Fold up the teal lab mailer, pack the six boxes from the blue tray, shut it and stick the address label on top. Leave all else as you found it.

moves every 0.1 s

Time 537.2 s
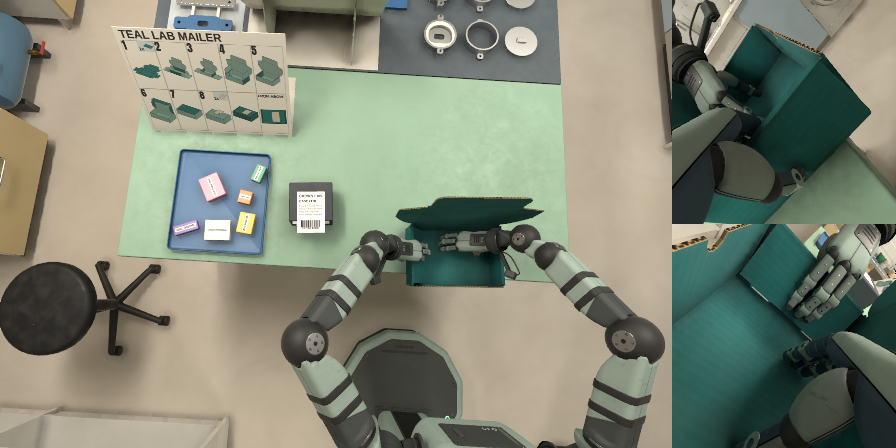C580 R590776282495600491402497518081t512490603i518588605m504590606r489590602e644692229 L551772276507600500400507500039t513465603i518414605m503413605r490416602e486695227

Lt500499499m500502500r500501500
L499500499t500501500i500502500m500501500
hold
Rm499494502
Lr500501500
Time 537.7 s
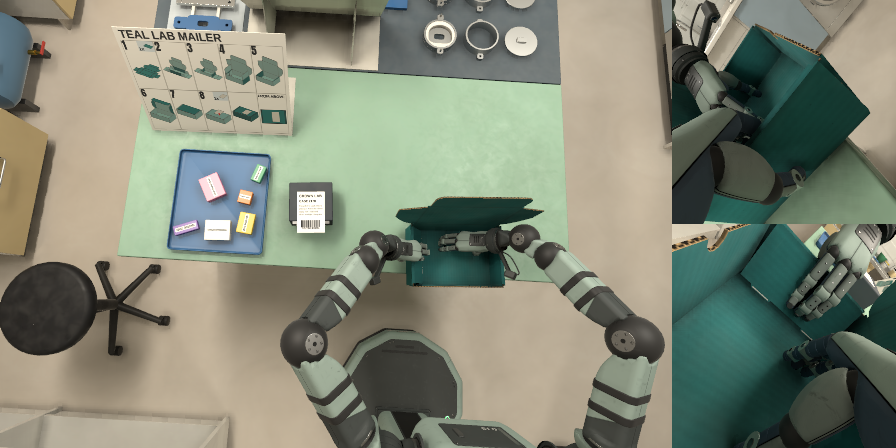C580 R590776282495600491402497518081t512490603i518588605m503590605r489590602e644692229 L551772276507600500400507500038t513465602i517416606m503414605r490417602e486695227

hold
hold
Lr500501500
hold
L499499500
hold
hold
hold
hold
Rm499493502
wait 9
L502501500t500501500m500501500r500501500
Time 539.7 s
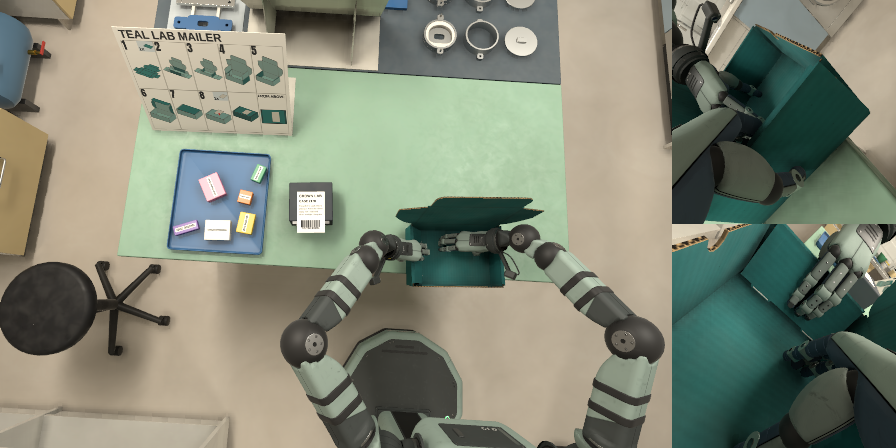C580 R590776282495600491402497517081t512490603i518588605m503590605r489590602e644692229 L551772276507600500400507500038t513466602i517417606m503414605r490418602e486695227

L505502500t500511502i500502500m500504500r500503500
L506503500t500524503i500504500m500508500r500505500
L506503500t500528501i500504499m500509500r500506500
Li500505498
Li501504497m500504500
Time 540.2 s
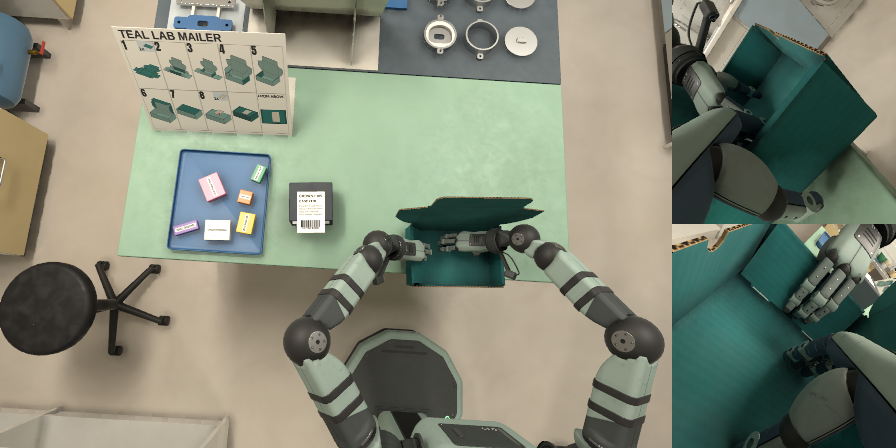C580 R590776282495600491402497517081t512490603i518588605m503590605r489590602e644692229 L553773276507600500400507500055t513490605i517422607m504422605r490423602e488696228

Rm500493502 Li501503497
L500500499t500502500m500503500
Li500502499
L500500500i500502500
Lt500498500i500505501m500501500
Lt500494500i499504502r500504500
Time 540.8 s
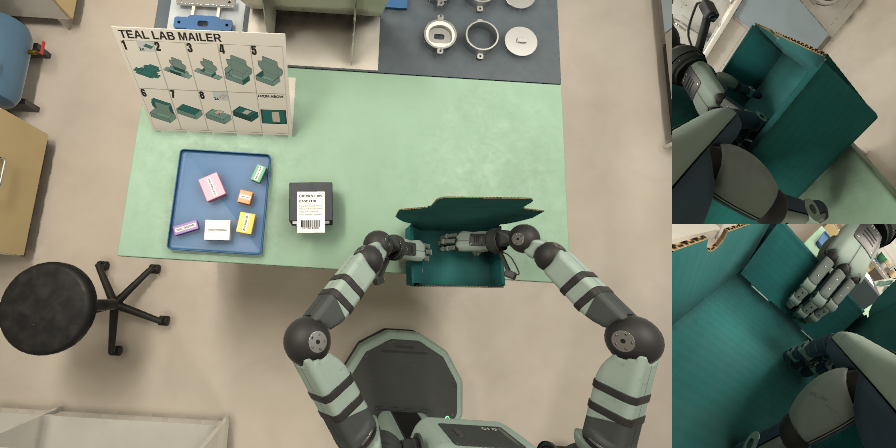C580 R590776282495600491402497518081t512490603i518588605m504590605r489590602e644692229 L554773276507600500400507500060t513497604i518425603m503424605r490424602e488695228

Rm499494502 Lt500494500m499500500r500505500
Lt500494500m500499500r500505500
Lt500495500r499500500
Lt500495500r500499500
Lr500499500
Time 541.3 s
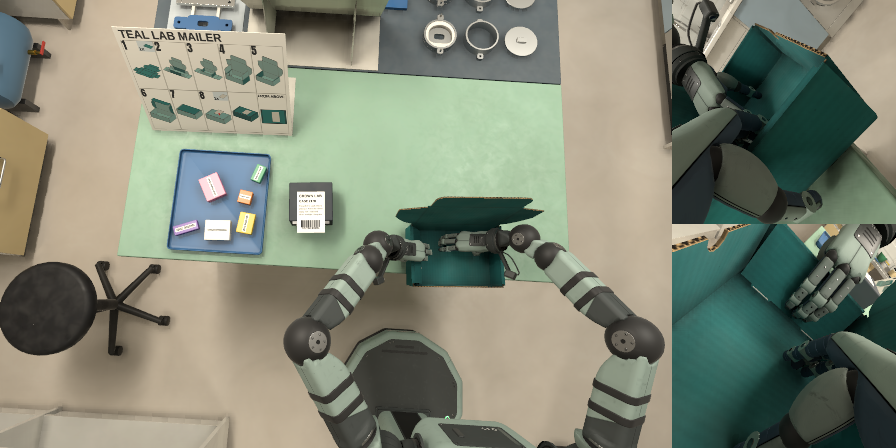C580 R590776282495600491402497518081t512490603i518588605m503590605r489590602e644692229 L554773276507600500400507500050t513488604i517427605m503424605r489427602e488695228

Lt500496500
hold
Lt500497500
Lt500497500
hold
Lt499498500
Lt499498500
Lt500498500
Lt500498500
Lt500498500
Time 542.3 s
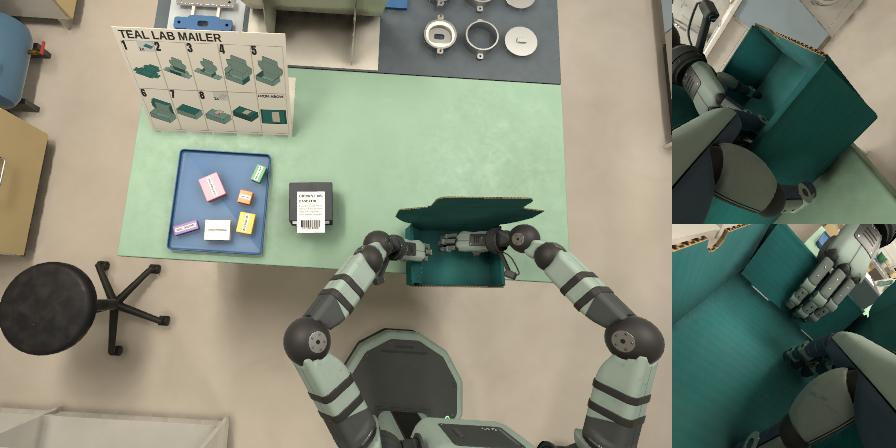C580 R590776282495600491402497518081t512490603i518588605m503590605r489590602e644692229 L554773276507600500400507500042t513480604i517427605m503424605r490427602e488695228

Lt500498500
Rm500493503 Lt500498500
Lt500498500
Lt500498500
hold
Rm499493502 Lt500498500
hold
Lt500498500
Rm499494501
Lt500498500
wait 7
L499500500
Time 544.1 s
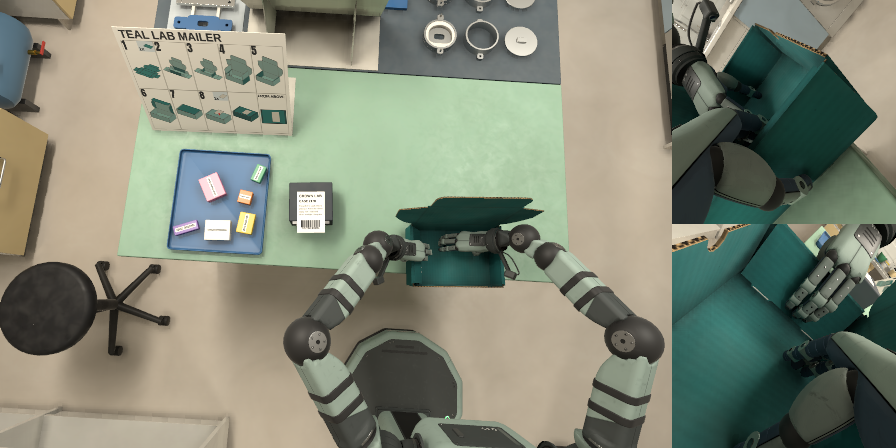C580 R590776282495600491402497518081t512490603i518588605m503590605r489590602e644692229 L554773276507600500400507500036t513474604i517427605m503424605r490427602e488695228

Lt500494498i500507500m500503500r500501500
L499500500t502479491i500516499m500508499r500504500
L499499500t504467481i500525496m500513498r500506500
Lt505468481i499523496r500506500
L501497500t505470482i499522495m500509499r500506499
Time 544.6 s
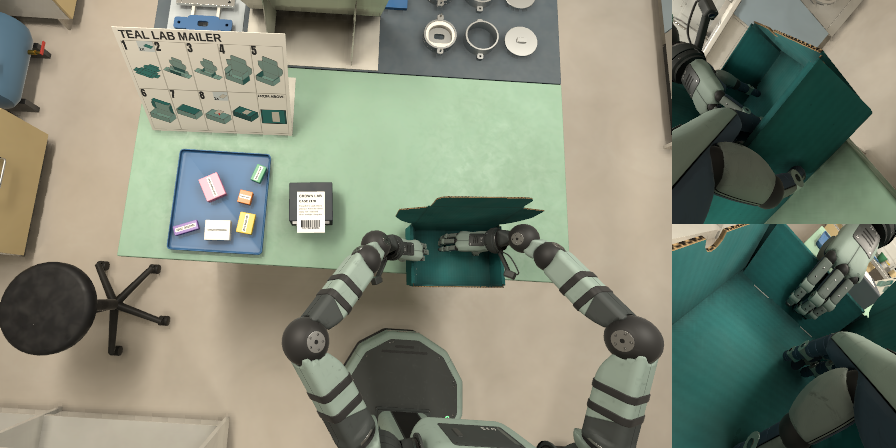C580 R590776282496600491402497517081t512490603i518588605m503589605r489590602e644692229 L552773276507600500400507500019t514465601i517435605m503433604r490433602e487695228

Lt504470482i499523494m500508499r500506499
Lt504470482i500524494m500508499r500506499
L502496500t505469481i500523493m500508498r500505500
Rm500496502 Lt505470481i499522493m500507498r500504500
Lt504474483i499519493m500506498r500505500
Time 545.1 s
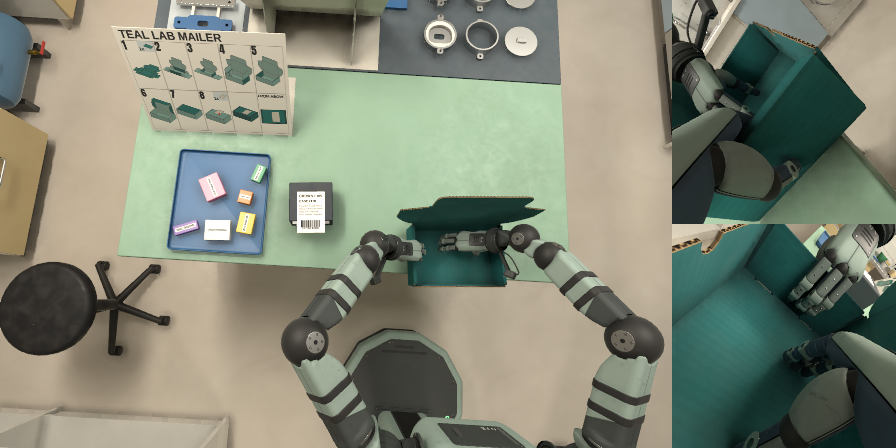C580 R590776282496600491402497518081t512490603i518588605m503587605r489590602e644691229 L552773276507600500400507500004t514458600i517443604m503441603r490440601e487695228

Rm500498502 Li499520493m500505499r500505499
L504496500t504474483m500505499
Rm500498502 Lt504473482i499521492m500506499r500504499
Rm500499502
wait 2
Rm500500502
L503496500
Rm499500502
L502496501
Rm499500501
hold
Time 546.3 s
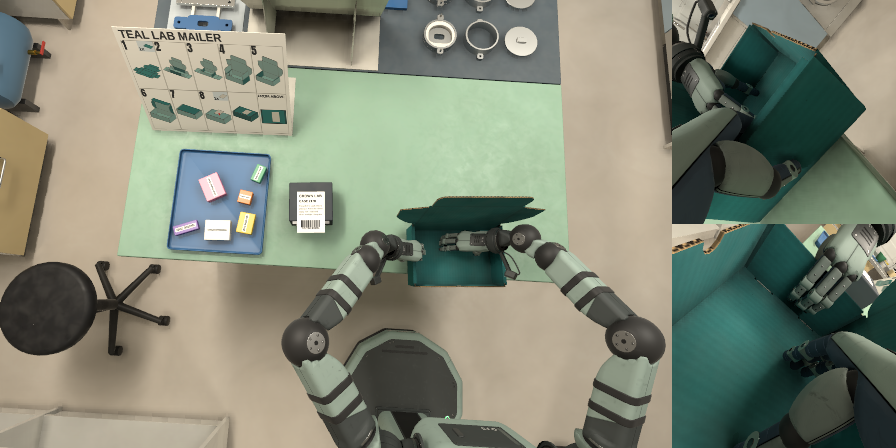C580 R591776282495600491402497518081t512490603i518588605m503589606r489590602e644691229 L552773276506600500400506500003t513458601i516443604m503442603r490442601e487695227

Rm499500501 Lt504474482m501506497r501504499
Rm499501501
hold
hold
Rm499501500
hold
Lt504474483
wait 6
Rm499501502 Lt503475484r500505499
hold
Lt504474484i501522492m500507498
hold
hold
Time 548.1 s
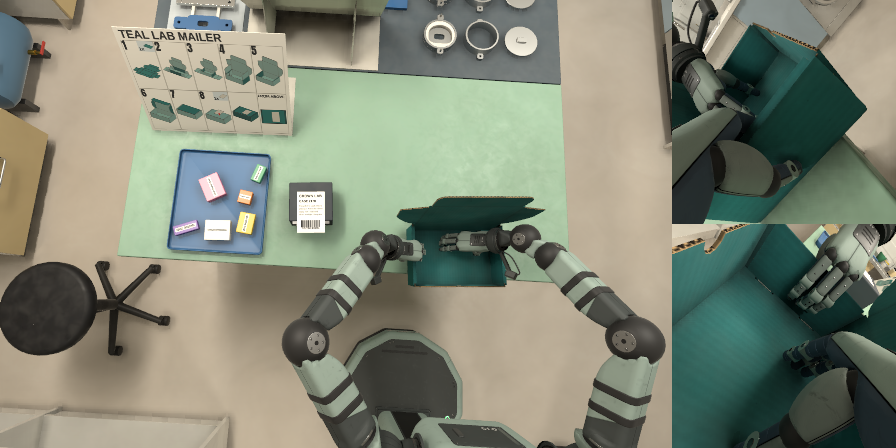C580 R591776282495600491402497518081t512490603i518588605m503589605r489590602e644691229 L552773276507600500400507500004t514459602i519444605m503443604r490443602e487695228

Lt503472482i498520492m500507497
Rm499502501
hold
hold
hold
hold
hold
hold
Rm499502500
Lt503473483r500505498
hold
Rm500502501
hold
hold
Rm499502501
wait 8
Rm499502502
hold
hold
hold
hold
hold
Rm499503500
hold
hold
hold
hold
Li499521491m501507496
hold
hold
hold
hold
hold
hold
Rm499502500
hold
hold
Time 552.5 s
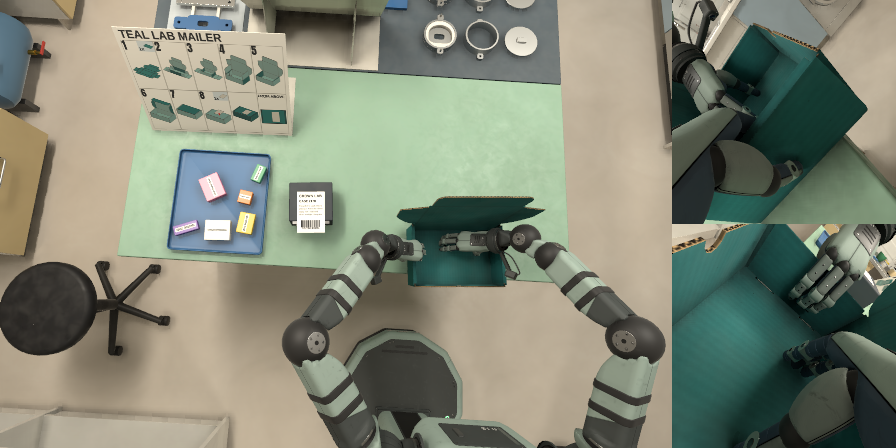C580 R591776282496600491402497518081t512490603i518588605m503590605r489590602e644691229 L552773276506600500400506500003t513459603i518444605m504443603r489443601e487695228

hold
Rm499502501
hold
hold
Rt501500500
Rm499502502
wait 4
R501500496499503497500t499500500 L502499500r501506498
R502492497499508496500 L502500500
R504491499501518496500 L502502499
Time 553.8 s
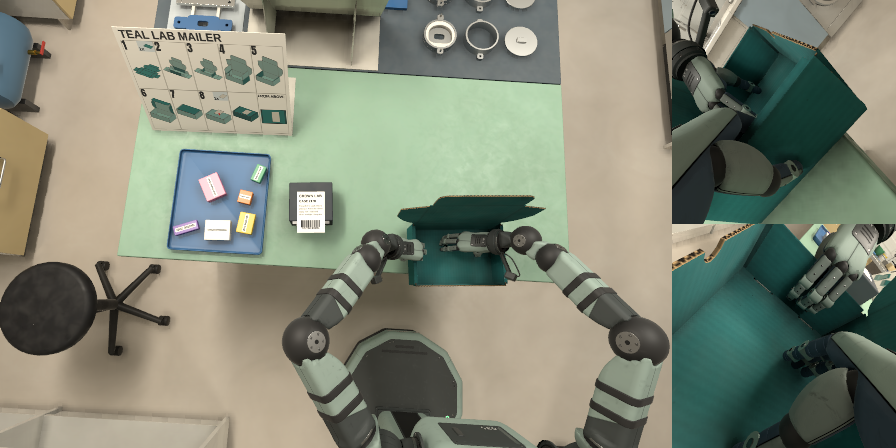C580 R591775281497600491403499523081t513490603i518588605m503592606r489590602e644689228 L552773277507600500400507500003t513459602i518444605m504443603r490443601e487695228

R507493500504527496500m500498499e509480490 L500503497
R510497500506533496500m501498499 L500503497
R508498502506532497500 L499503499
R500499507504521498500 L494503504
R491499511502509499500 L488503511
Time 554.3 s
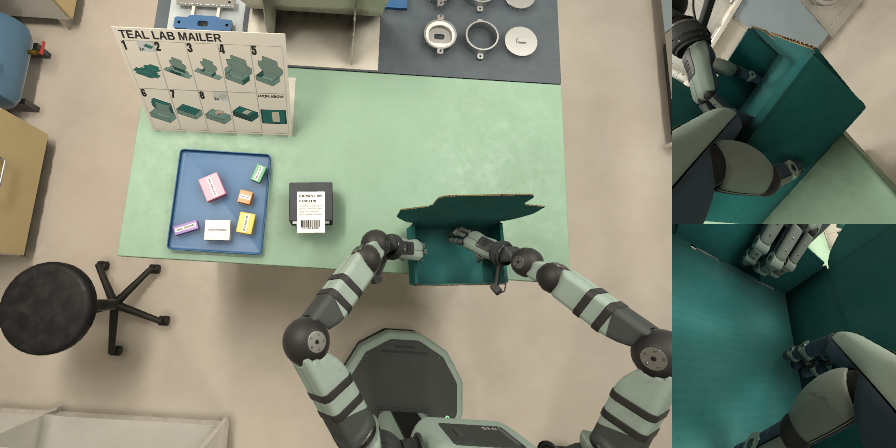C580 R594773283500600500425500566081t512490603i518588605m503590606r489590602e646680224 L552773277507600501400507500003t514459602i518444605m504443602r490443601e487696228

R484500516 L482503518499501500500
R480500519500501500500 L478503522499502500500
R478500521500502500500 L477503524500502501500
R477499521500502500500 L476503523500502501500
R477499520500502500500 L476503523500502501500
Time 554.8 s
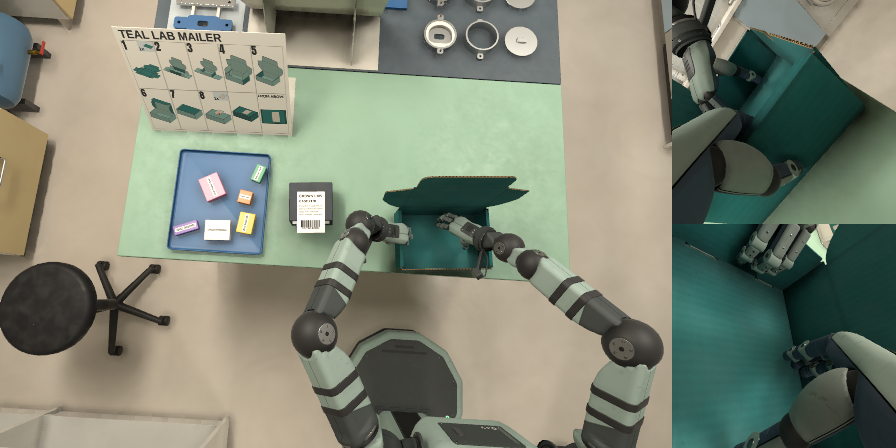C580 R584773294500600500428500569081t512490603i518588605m503590606r489590602e636685228 L542773289507600500400507504003t514459602i518443605m504443602r490443601e492698231

R479500519500502500500 L476503523500502501500
R483500516501502500500 L481503519
R488499512 L486503513500501500500
R494499505 L493503506
R498499501
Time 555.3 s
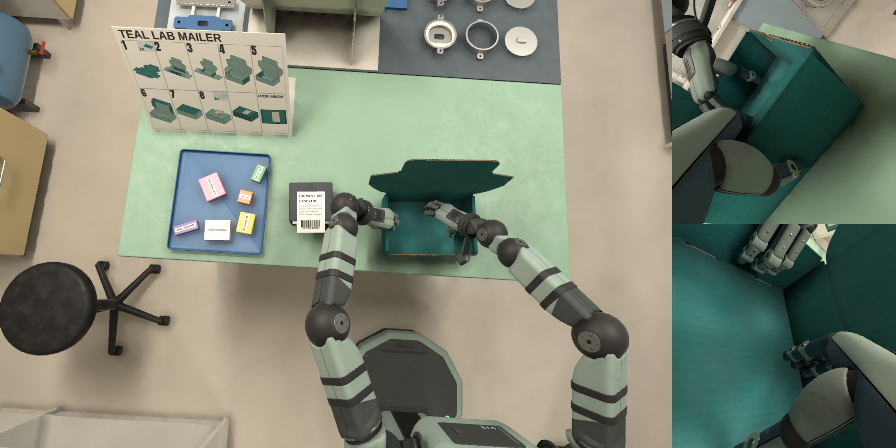C580 R576773301500600500429500571081t512490603i518588605m503590606r489590602e627691230 L534773298508600500401508507003t514459602i518443605m504443602r490444601e498703234

L499502498
Li499523490
hold
hold
R502499498
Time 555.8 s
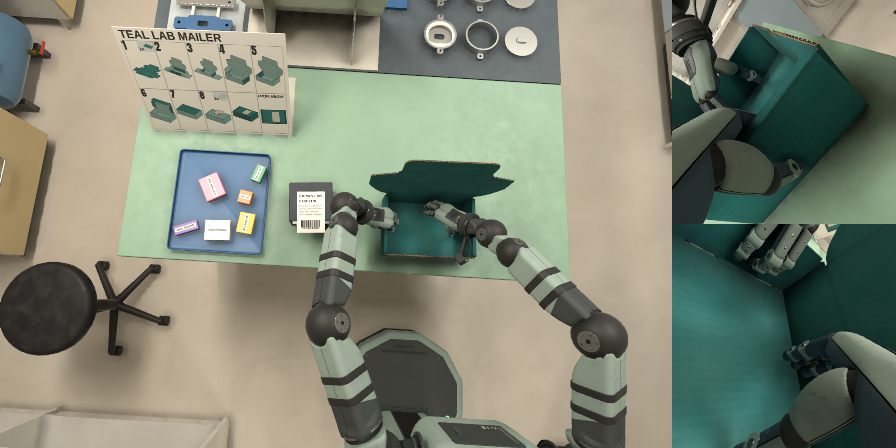C580 R576773301500600500429500571081t512490603i518588605m503590606r489590602e627691230 L534773298508600500400508506003t516460603i524445605m504443602r490444601e498703234

hold
hold
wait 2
Li492523489m500506498r501505498
R501499498
hold
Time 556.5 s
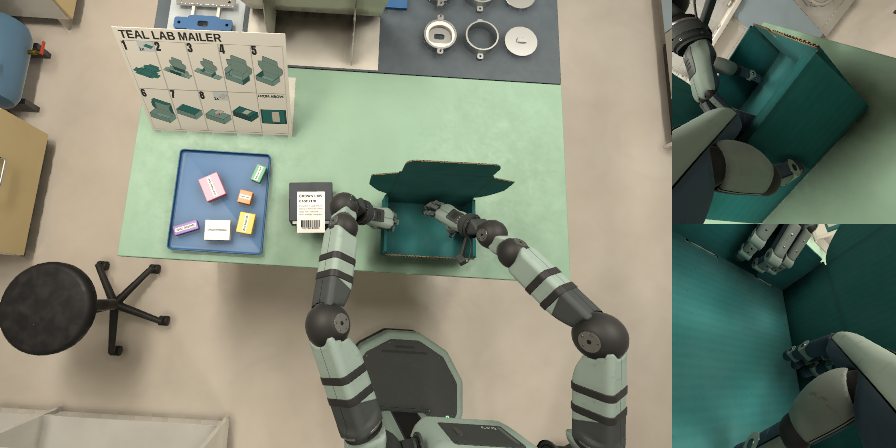C580 R576773301500600500429500571081t512490603i518588605m503590606r489590602e627691230 L533773298508600500400507506003t515460603i521444605m504443602r491444601e498703234

Li497523490r500505499
hold
hold
Li500522491r501505498
R500495495 Lt502484492i500513496m500504499r500503499
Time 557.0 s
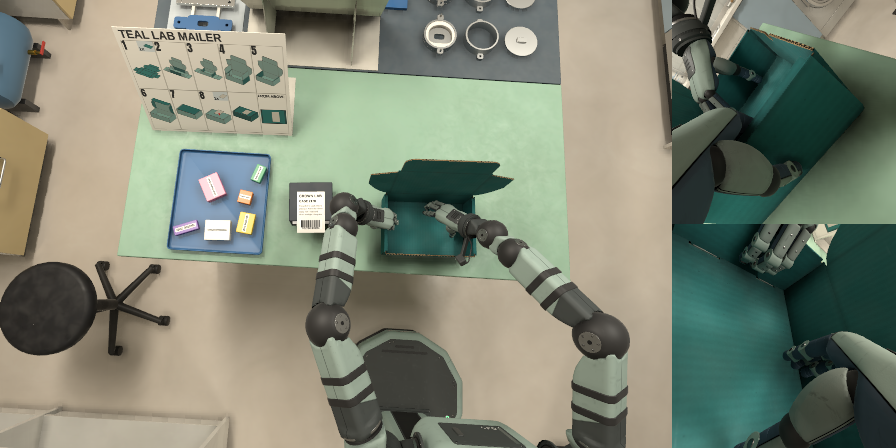C580 R576773301500600500429500571081t512490603i518588605m503590606r489590602e628691230 L533773298508600500401508507003t513459603i517444604m504443602r490444601e498703234

R500486487 Lt500498500i500501500m500501500r500501500
R501474483 Lt500501500i499500500m500499500r500499500
R501463486 Li500499500
R505458491 Lt500500499m500499500r500499500
R511460494500500501500 Lt500500499i500499500m500499500r500499500
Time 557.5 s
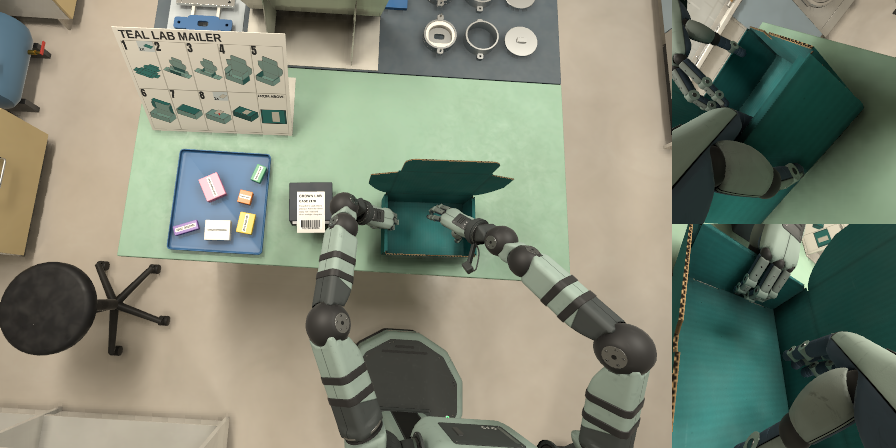C580 R577759295500600500429500571081t512490603i518588605m503590606r489590602e631679225 L533774298507600500400507507008t513462603i517442605m504442602r490442601e498703234

R523468495501499503500 L500493498t500504500i499496500m500495500r500495500
R537478494503497504500e537490490 L501477497t500516501i500491500m500489502r500490501
R543486494504497504500e540495490 L501462496500498501500t500524501i500487500m500486502r499488501
R539489495503498503500e534498491 L501455494500494501500t500523501i501488500m500486502r499488501
R526492496502498502500e521500494 L500462493500483501500t500518501i501489500m500488501r499489500
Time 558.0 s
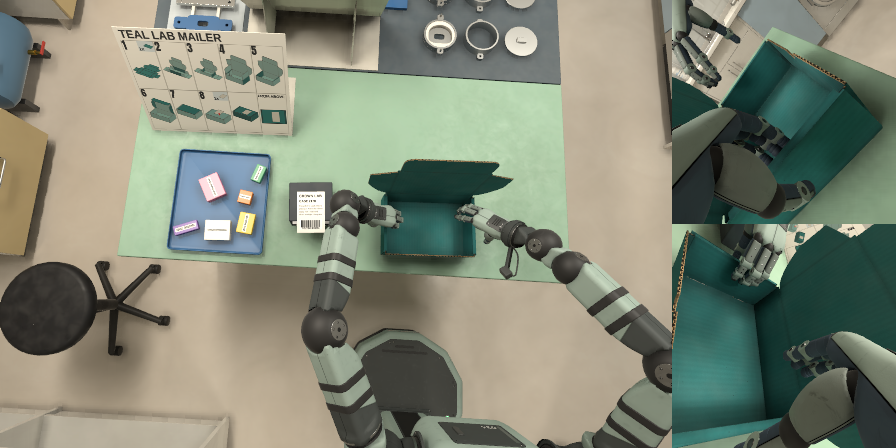C580 R593748293495600505427492568081t512490603i518588605m503590606r489590602e647672218 L533761297506600500400506503043t513483604i517428605m504427605r490429602e495694231

R512497498 L498478493499467501500t500514500i501490500m500488500r500489500
L496493492499455501500t500512500i500489500m500489500r500489500
L496498493499450501500t500512500i500490499m500491500r500490500e464501475
L497498493500453501500t500512500i500493499r500493500
R501499499 L499498494500461501500t500511499r500495500
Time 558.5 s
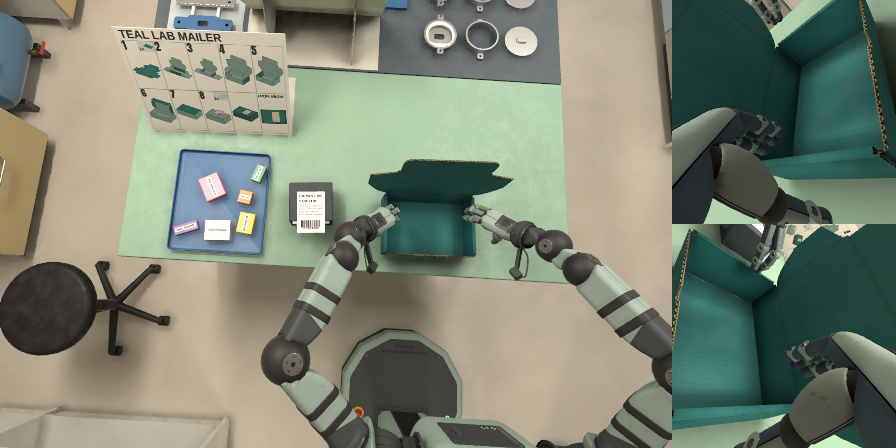C580 R596747293494600506427492567081t512490603i518588605m503590606r489590602e650672217 L532756294503600502425504434080t513504605i518412604m504411605r489412602e478690219

L501498496500473500500
L501499499500486500500
hold
hold
hold
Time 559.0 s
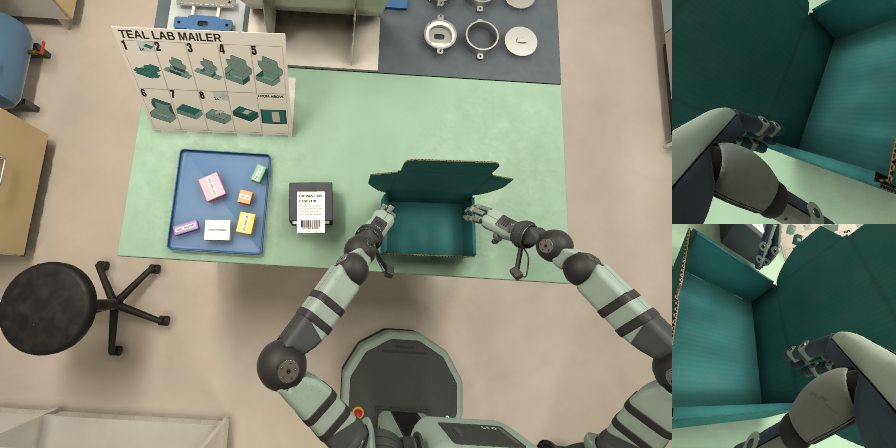C580 R596748293494600506427492568081t512490603i518588605m503590606r489590602e650672217 L531756293502600503444504417081t513511603i518411604m504410605r489410602e477689217

hold
L501498498
L501498497
hold
hold
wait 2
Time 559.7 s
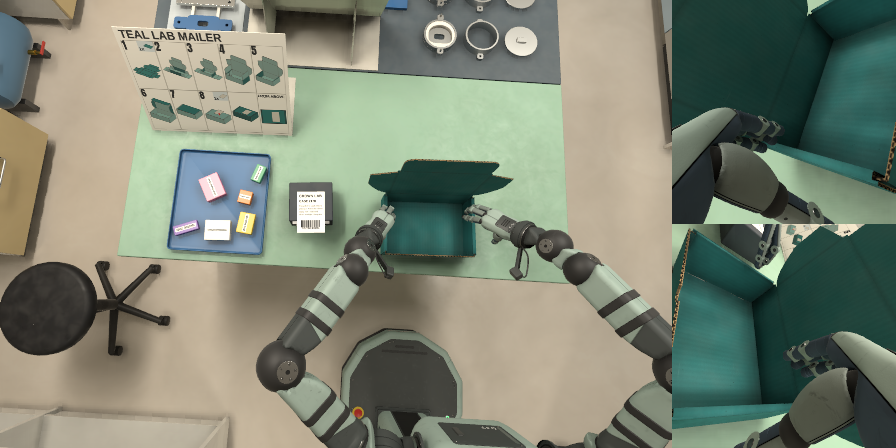C580 R596747293494600506427492567081t512490603i518588605m503590606r489590602e650672217 L531755293502600503444504418081t513511603i518411604m504410605r489410602e476689217

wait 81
L499502499500499500500
L497505499500498500500
L498509499
L500511499
L500513499
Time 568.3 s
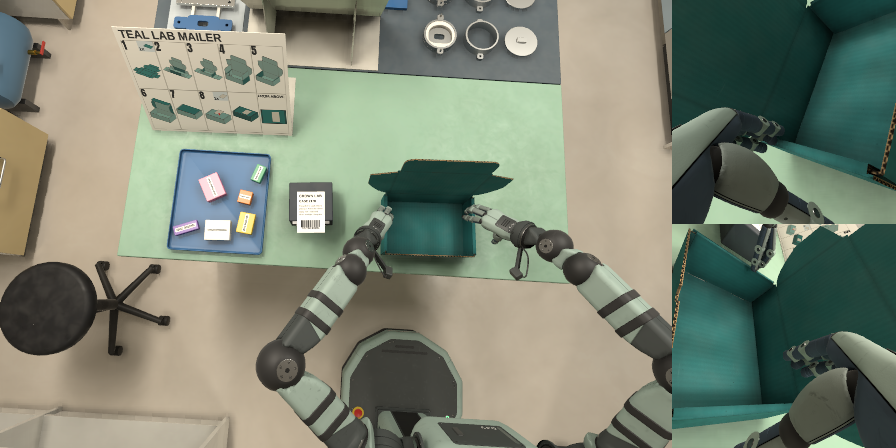C580 R596747293494600506427492567081t512490603i518588605m503590606r489590602e650672217 L531758293502600503445504417081t513511603i518411604m504411605r489410602e476690217

L500514498
hold
L499510499m499500501
L499499499
L499488497m499501502
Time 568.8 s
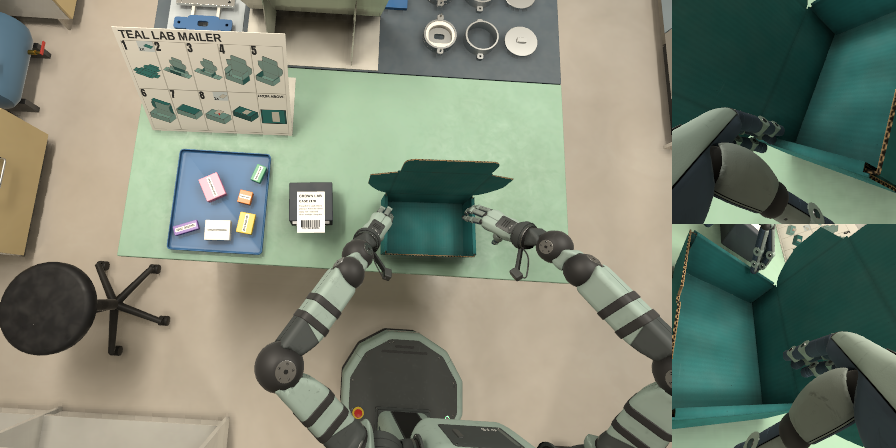C580 R596747293494600506427492567081t512490603i518588605m503590606r489590602e650672218 L531759293503600505445506417081t513510603i518411604m504409604r489410602e475691217

L501488487
R501498497 L502492475
L501499467
L500501470m500500499
L500506481e493507495
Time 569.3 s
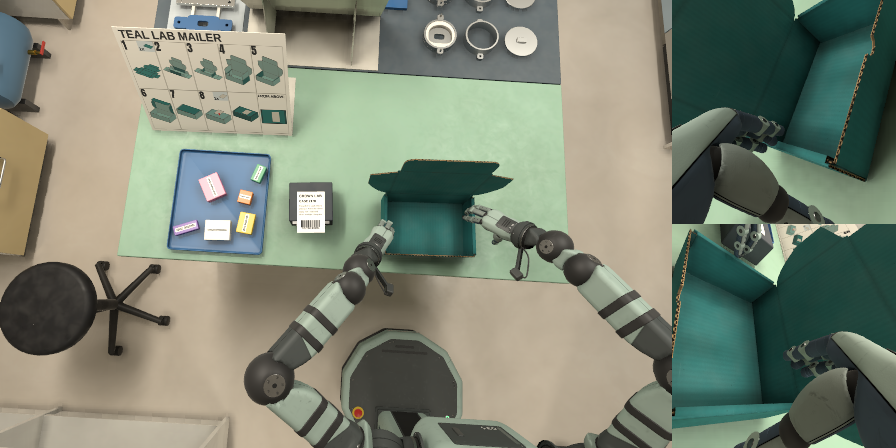C580 R596747293494600506427492567081t512490603i518588605m503590606r489590602e650672217 L531757283502600503445504417081t513511603i518411604m503411606r489410602e471689211

L501511493
L501513499
L501513499
L500513498m500498501
L499510499
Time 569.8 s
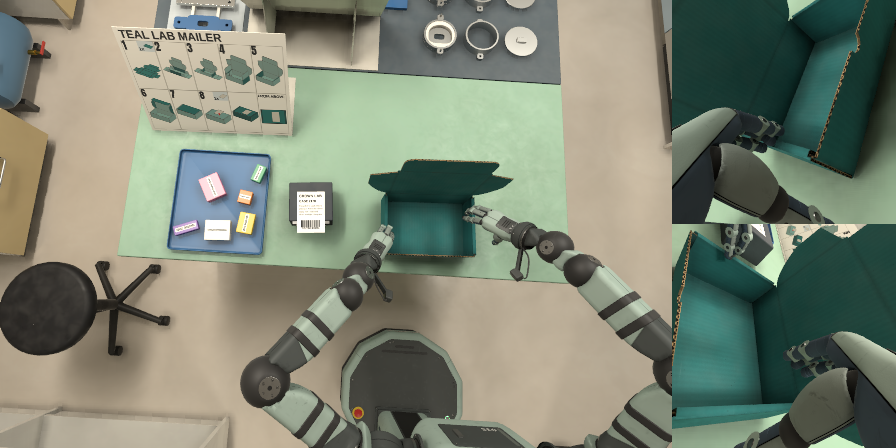C580 R596747292494600506427491567081t512490603i518588605m503590606r489590602e650672217 L531759280503600506445507417081t513510603i518411604m502411603r489410602e469692211

L499498499m501499502
L499488499m501499503
L501487500
Lm500501500
L501496497
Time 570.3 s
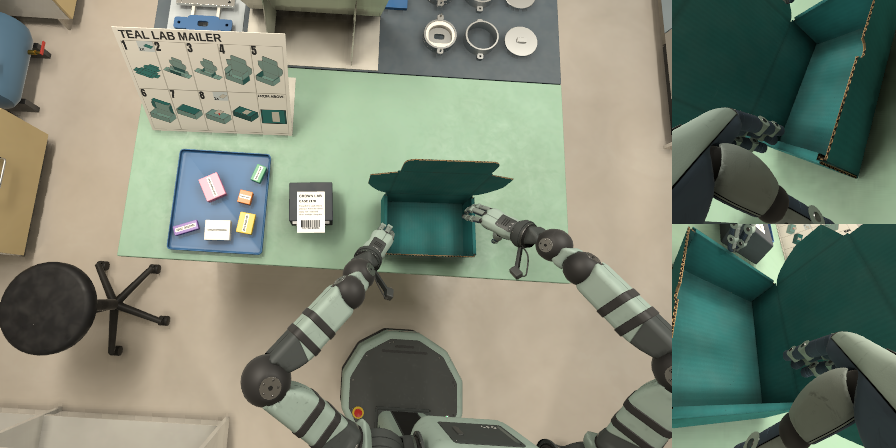C580 R596748293494600506427492568081t512490603i518588605m503590606r489590602e650672217 L531756281502600503445504417081t513510603i518411604m504410606r489410602e470690210

hold
hold
hold
L500500500
hold
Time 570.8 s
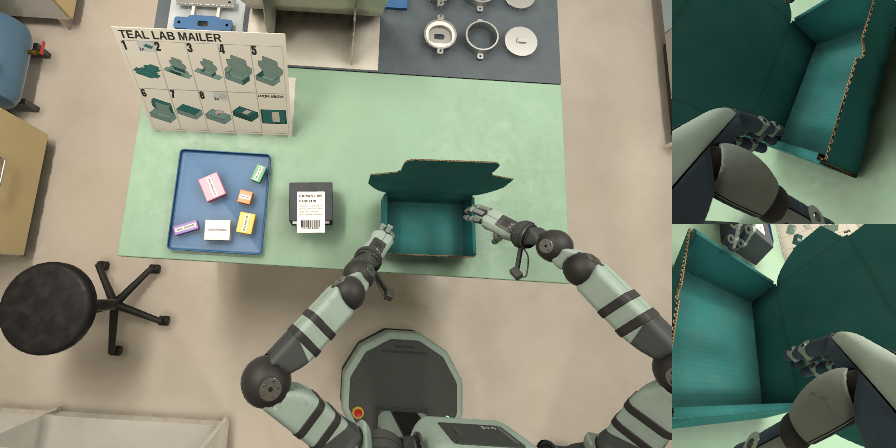C580 R596748293494600506427492568081t512490603i518588605m503590606r489590602e650672217 L531756281502600503445503417081t513510603i518411604m503411606r489410602e470689210

hold
hold
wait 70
R513494498 L489491498
R528490496 L474483497500500501500
R545493493500499501500 L456483494501501501500
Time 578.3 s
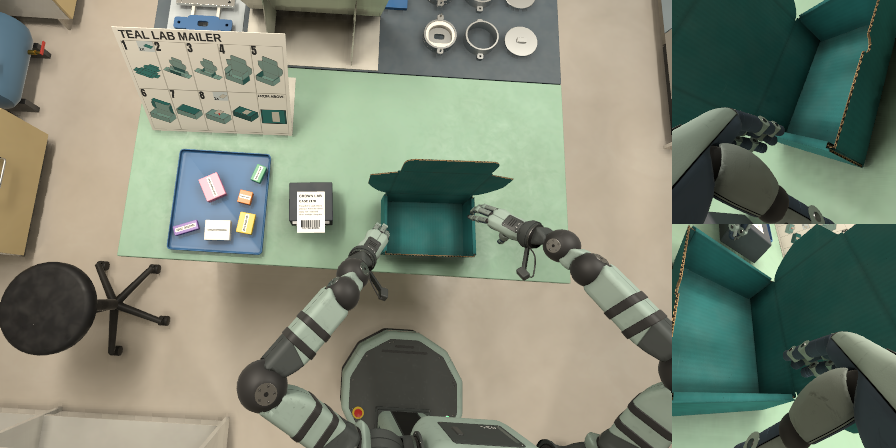C580 R601746293494600506427492568081t512490603i518588605m503590606r489590602e653671215 L525753281502600503445503417081t513510603i518411604m503410606r489410602e467689207

R555500490 L444490492501502502500
R561504490500499501500 L436496492500502502500
R562505491500499501500 L435499492500503502500
R562505490500499501500 L435500490500503502500
R561503489500499501500 L436501489500503502500e489516482
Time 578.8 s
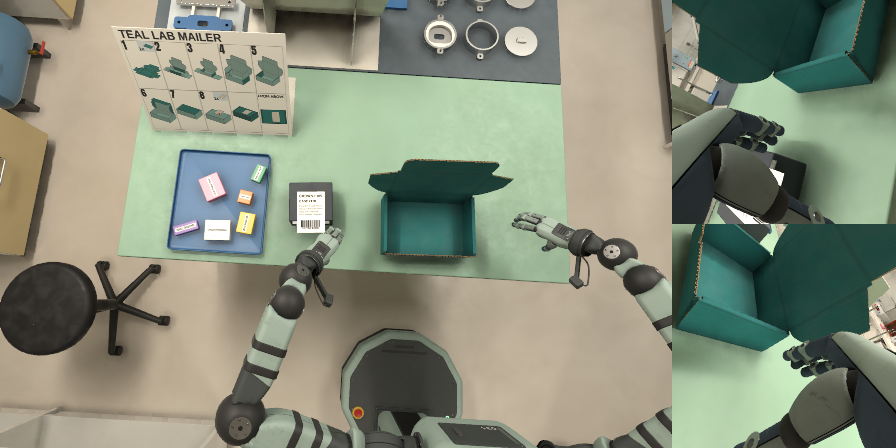C580 R631747288492600506426490566081t512490603i518588605m503590606r489590602e671673206 L493751277500600504441503419081t513510603i518411604m503410606r489410602e457696192

R561501488500499501500 L436502489500503501500
R562501488500499501500 L436503488499503500500
R561500488501499501500 L436503488499503500500
R561499487501499502500 L437505487499503500500
R561497486501499502500 L437508486498503500500
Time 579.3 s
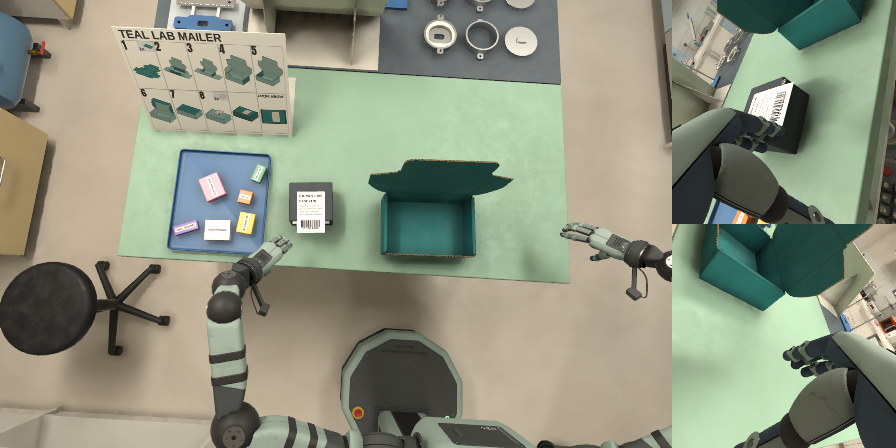C580 R659748282490599507425488565081t512490603i518588605m503590606r489590602e683678196 L463752272500600503437502422081t513511603i518411604m503410606r489410602e454700188

R561495486502498501500 L440510486498503500500
R560494485502498501500 L452514489
R560495485501499501500 L466518492
R559494484501499501500 L482513495
R557495483501499501500
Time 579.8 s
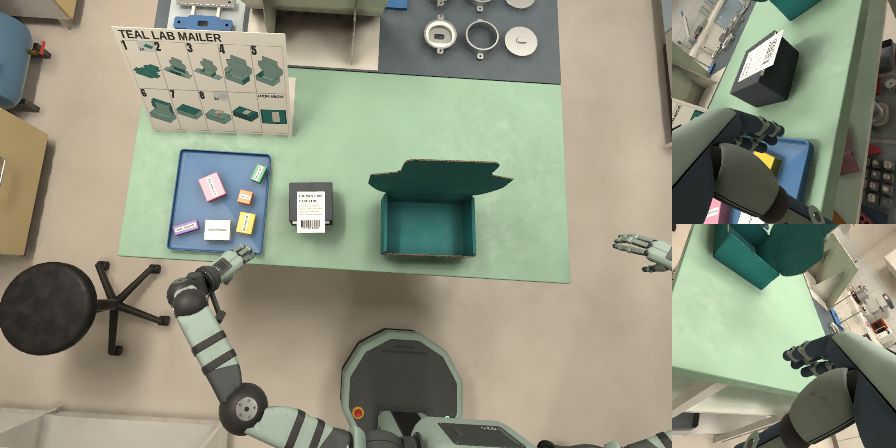C580 R694745273487599510423484562081t512490603i518588605m503590606r489590602e691686191 L438760267501600501435501424081t513511603i518411604m503410606r489410602e458699197

R547500485
R535506488501500500500
R518506493
R506502497
hold
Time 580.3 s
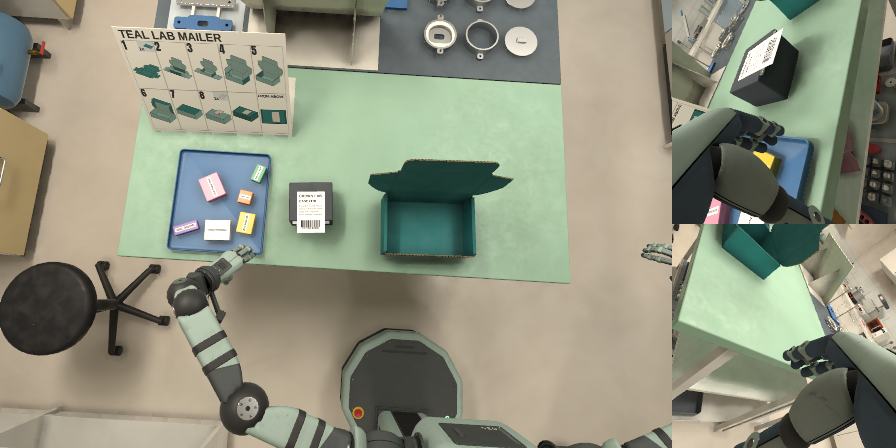C580 R709747268486598511423483561081t512490603i518588605m503590606r489590602e694694191 L438760267500600501435501424081t513511603i518411604m503410606r489410602e458699197

hold
hold
hold
R499500499
R498499499
L500499498
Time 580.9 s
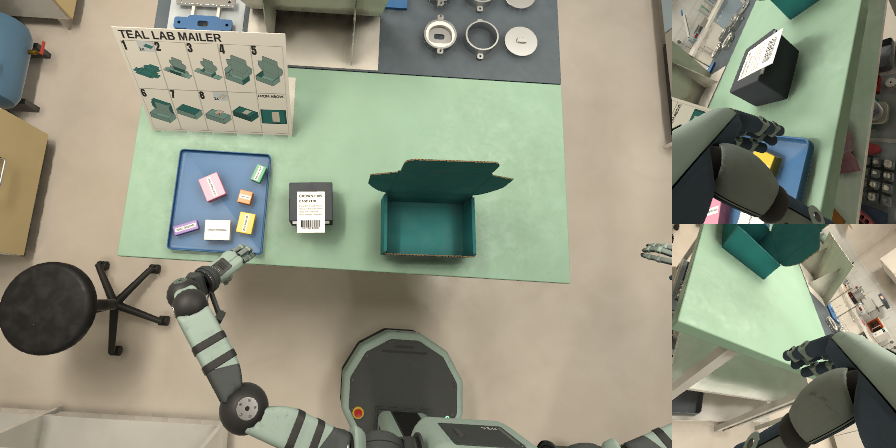C580 R709747269487599511423483561081t512490603i518588605m503590606r489590602e694694191 L438760267501600501435501424081t513511603i518411604m503410606r489410602e458699197

hold
hold
hold
hold
B503505495
B508515486
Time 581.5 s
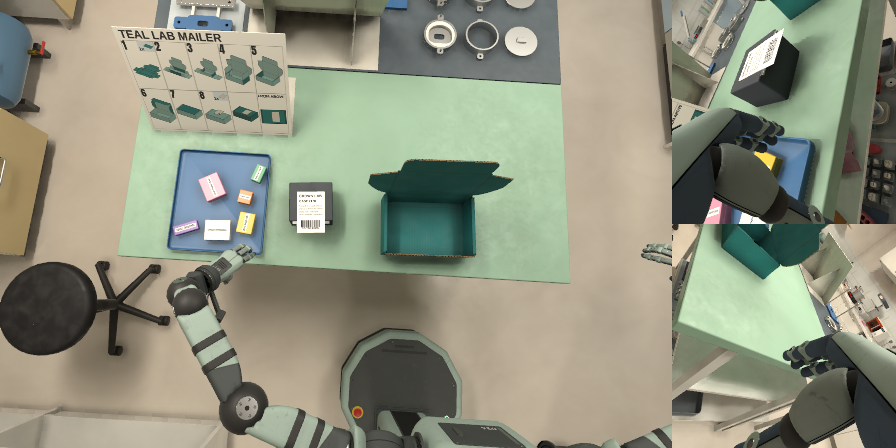C580 R709746268486598511423483562081t512490603i518588605m503590606r489590602e693694191 L438759267500600501435501424081t513511603i518411604m503410606r489410602e458699197

L499501500500500499500 B515528474
B521540464
B526549456
B530554451
B531555449
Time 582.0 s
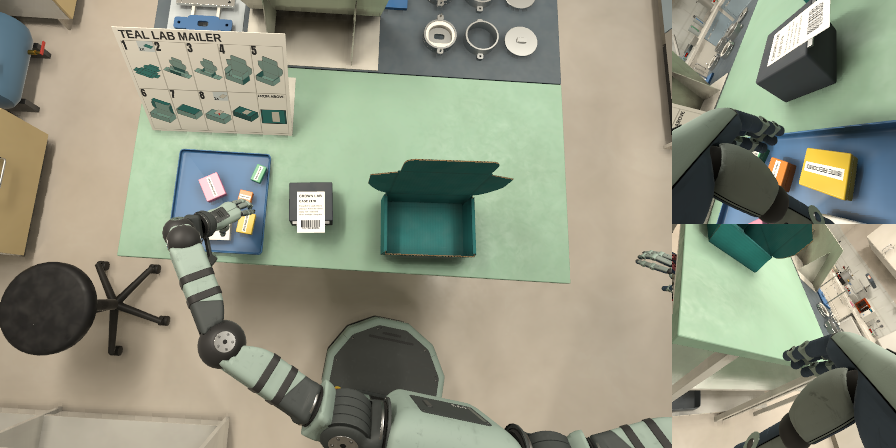C580 R703746262489599513433483573081t512490603i518588605m503590606r489590602e679694189 L435760302502600501424502435081t513511603i518411604m503410606r489410602e446699226

B530553450
B527548455
L502497497 B522540463
B516530473
B509518484
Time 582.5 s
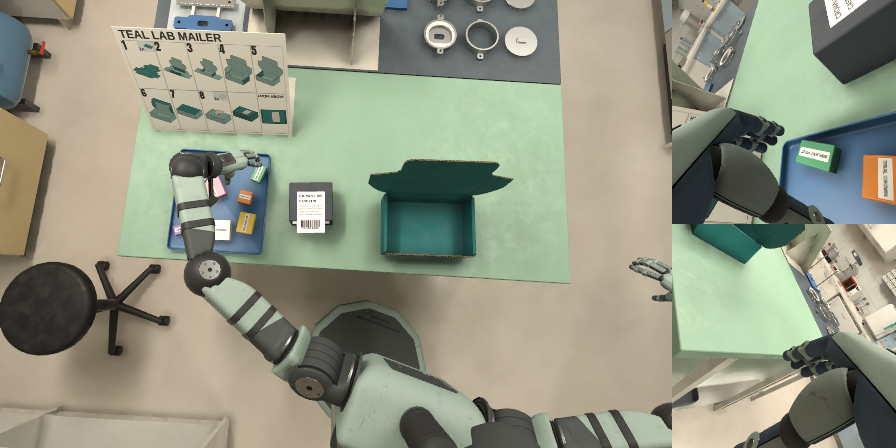C580 R698746258490599514444483581081t512490603i518588605m503590606r489590602e662694187 L438760334502600500416502446081t513510603i518411604m503410606r489410602e437699259

hold
hold
hold
hold
hold
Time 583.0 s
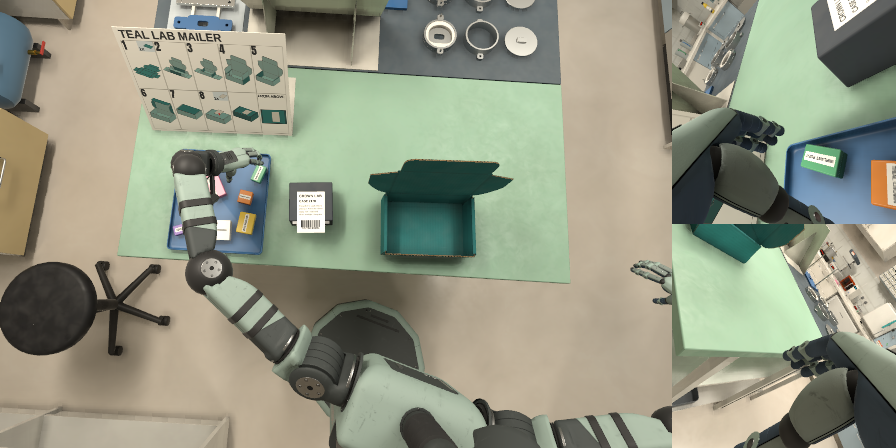C580 R698747257490598514444483581081t512490603i518588605m503590606r489590602e661694187 L439760334501600501416501447081t513510603i518411604m503410606r489410602e437699261

hold
hold
hold
hold
hold
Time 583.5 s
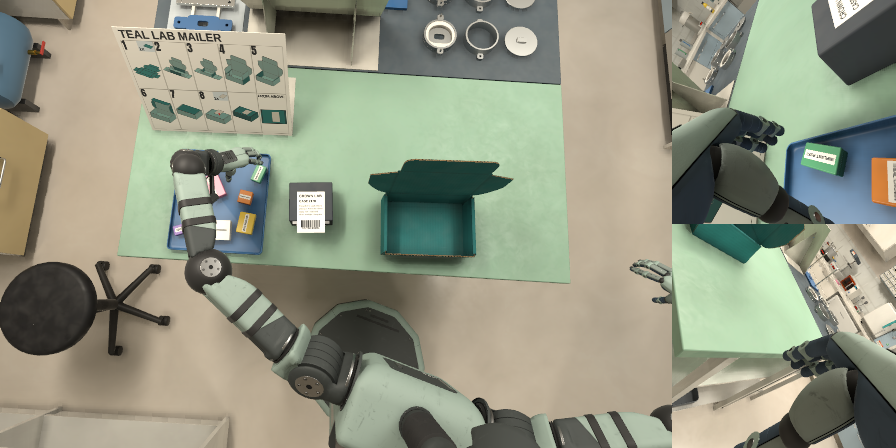C580 R698746257490599514444483581081t512490603i518588605m503590606r489590602e661694187 L438760334501600500416502446081t513511603i518411604m503410606r489410602e437699261

hold
hold
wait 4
R499497496500501499500 L487499494500502500500t500497501i500502501m500502500r500502500
R500495493500502499500 L472499489501505500500i500503501m500503500r500503500
R499497491 L456503484501507500500
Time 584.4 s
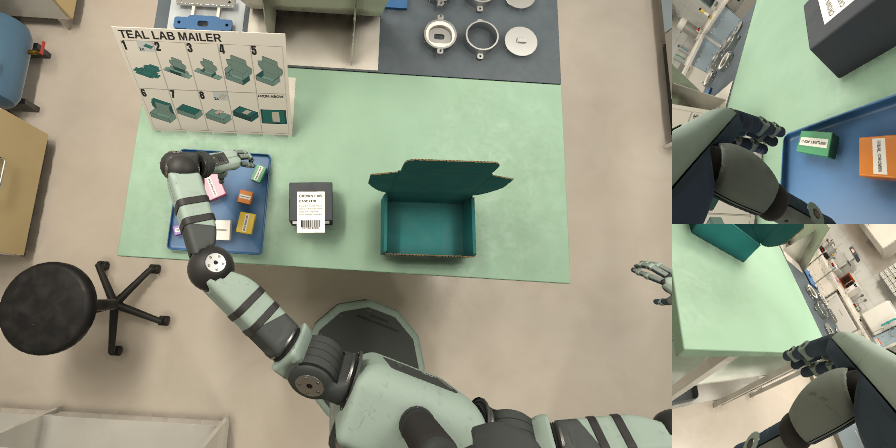C580 R698745256491599514445483582081t512490603i518588605m503590606r489590602e661692186 L431760332502600501413502450081t513508604i518413605m503413605r489412602e438699263

R499501491500500501500 L447507481500509501500
R499502494 L453509481499508502500
L466509484499506502500
L482506490
L493502495
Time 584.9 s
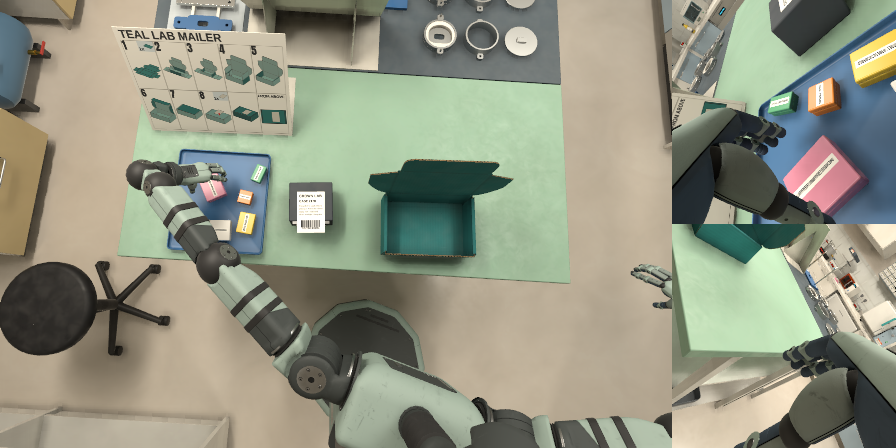C580 R698746254490599514445483582081t512490603i518588605m503590606r489590602e661692184 L413764325500600500409500459081t513508604i518414605m503413605r489413602e439709266

R500500499
L501499499500500500500
hold
hold
hold
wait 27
